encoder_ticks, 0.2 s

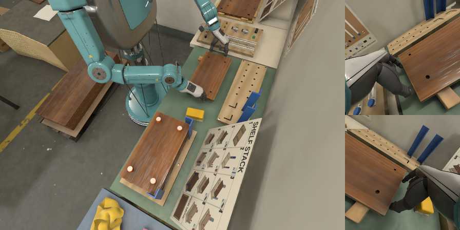R joints 15 19 -29 85 16 -48 34, 482 -159 40, 1 25 -97, 100 -2 0, 49, tips 16 4 124, 15 91 126, 6 43 72. L joints 30 32 -56 82 21 -40 55, 490 160 39, -1 -25 -97, -100 3 0, 47, tips 15 -4 124, 15 -89 125, 6 -44 75. Torso joints 442. Base. Camera 628 -637 808, -24 38 -89, 90 43 -6
2214,2268,1721,3019,2225,1497,2436,49,16,4,124,15,91,126,6,43,72,2387,2417,1407,2986,2293,1589,2670,47,15,-4,124,15,-89,125,6,-44,75,442,0,0,2048

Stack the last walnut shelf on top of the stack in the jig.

2215,2260,1719,3017,2215,1494,2440,48,15,3,124,15,92,126,6,43,72,2387,2408,1408,2984,2285,1583,2673,47,15,-5,124,15,-89,125,6,-44,75,442,0,0,2048
